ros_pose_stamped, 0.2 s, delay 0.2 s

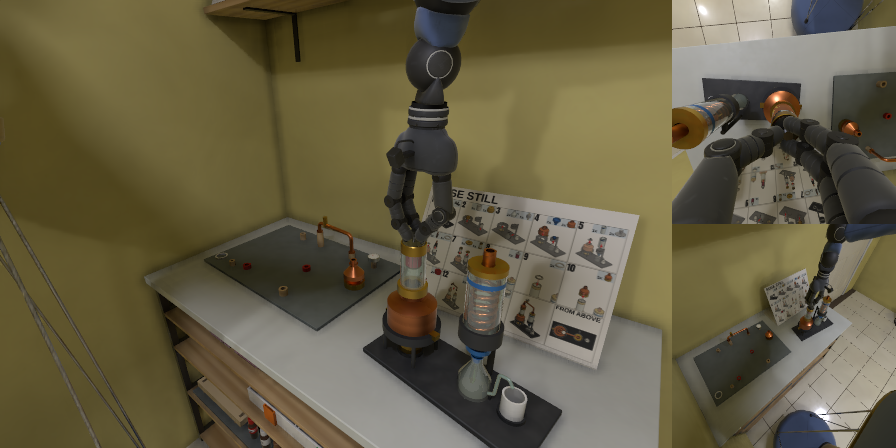R 614 -474 283, 1 7 -100, 17 98 7, 0, tips 0 -12 177, 15 8 179, -15 6 178. Base. Camera 102 -747 535, 68 62 -38, 65 -75 -5
pose: {position: {x: 0.6141, y: -0.4735, z: 0.2826}, orientation: {x: 0.086, y: 0.996, z: 0.033, w: 0.002}}
gripper: {position: 0.0000}
thumb: {thumb_x: 0.0000, thumb_y: -0.0116, thumb_z: 0.1767}
index: {index_x: 0.0152, index_y: 0.0082, index_z: 0.1785}
middle: {middle_x: -0.0152, middle_y: 0.0061, middle_z: 0.1782}
base: {forward: 0.0000, left: 0.0000, turn_left: 0.000}

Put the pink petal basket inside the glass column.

pose: {position: {x: 0.6140, y: -0.4742, z: 0.2794}, orientation: {x: 0.086, y: 0.996, z: 0.033, w: 0.002}}
gripper: {position: 0.0002}
thumb: {thumb_x: 0.0000, thumb_y: -0.0089, thumb_z: 0.1760}
index: {index_x: 0.0152, index_y: 0.0059, index_z: 0.1777}
middle: {middle_x: -0.0152, middle_y: 0.0040, middle_z: 0.1776}
